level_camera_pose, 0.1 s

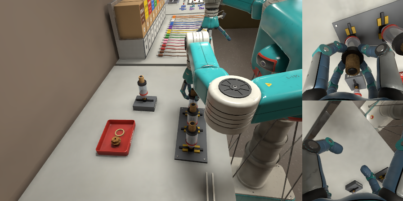R 251 374 895, 0 100 0, -20 0 -98, 48, tips 0 -31 111, 97 0 108, 0 31 111, -95 0 110. L 123 451 570, 0 100 0, 28 0 -96, 32, tips 0 22 122, 22 0 123, 0 -23 122, -23 0 123. Base. Camera 564, -6 63 78, 99 10 0
R563594474500600500480500402048t500500500i500500500m500500500r500500500 L531613393500600500528500404032t500500500i500500500m500500500r500500500 B500500500

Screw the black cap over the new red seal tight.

Rt500499500r498500498 L531613393500600500525500403018t500478489i469500482m500529482r531500482
